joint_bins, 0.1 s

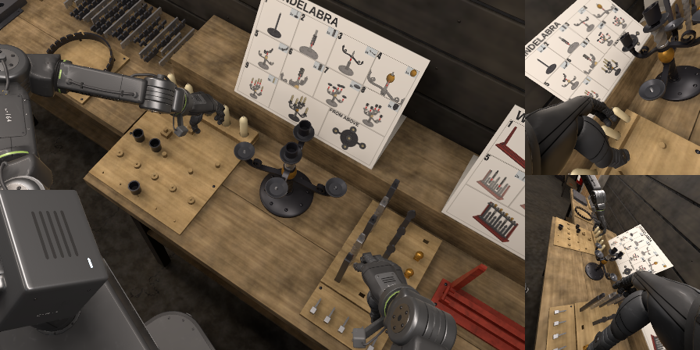R joints -40 118 44 110 130 -51 -35, 471 -225 324, 0 0 -100, 44 90 0, 81, tips 13 -10 103, 18 89 104, 3 89 105, -11 90 102, -24 88 86. L joints 94 79 -111 118 53 -48 52, 488 330 158, 1 -1 -100, -100 5 -1, 45, tips 12 -11 104, 20 -68 106, 5 -68 105, -9 -34 55, -18 -33 50. Torso joints 784. Base. Camera 188 -290 1190, 28 37 -89, 80 -59 1

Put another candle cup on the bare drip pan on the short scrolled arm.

128 128 128 128 128 128 128 255 128 128 128 128 128 128 128 128 128 128 128 128 128 128 128 122 134 126 132 115 122 146 141 128 128 128 128 128 128 128 128 128 128 128 128 128 128 128 128 128 128 128
